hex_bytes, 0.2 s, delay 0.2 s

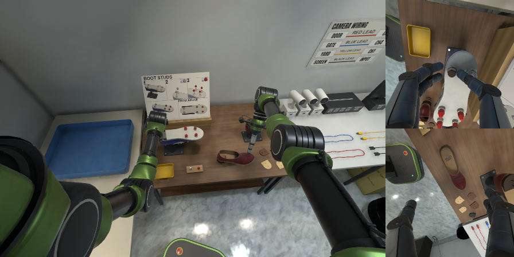R 292 752 503, 0 100 0, 28 0 96, 126, tips 0 -75 146, 12 74 147, -12 74 147. L -171 852 589, 0 100 -2, -16 2 99, 25, tips 0 22 145, 12 -20 146, -12 -21 146. Base. Camera 1817, 0 80 60, 100 0 0

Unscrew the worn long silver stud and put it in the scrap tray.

8008008008008008000008008008008008008008008008007F2808800800800800E4F8007E480080081D80080081D800800800800
